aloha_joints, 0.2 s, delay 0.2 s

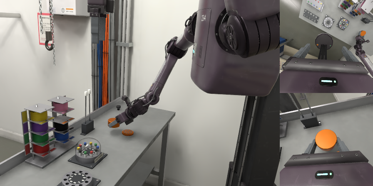R joints 24 69 -89 84 25 -38 -76, 431 -505 865, 65 -40 -65, -52 -85 0, 66. L joints 160 -4 -136 95 -28 65 -163, 443 -30 1364, 0 0 -100, 0 -100 0, 110. Torso joints 919. Base. Camera 312 738 1424, -1 -96 -29, -100 -1 6
[2.784, -0.069, -2.374, 1.656, -0.483, 1.134, -2.836, 1.00, 0.415, 1.198, -1.559, 1.474, 0.433, -0.663, -1.325, 0.60, 0.919, 0.000, 0.000, 0.000]

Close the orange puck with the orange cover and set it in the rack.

[2.783, -0.070, -2.375, 1.655, -0.483, 1.134, -2.836, 1.00, 0.331, 1.178, -1.653, 1.636, 0.723, -0.765, -1.519, 0.51, 0.919, 0.000, 0.000, 0.000]
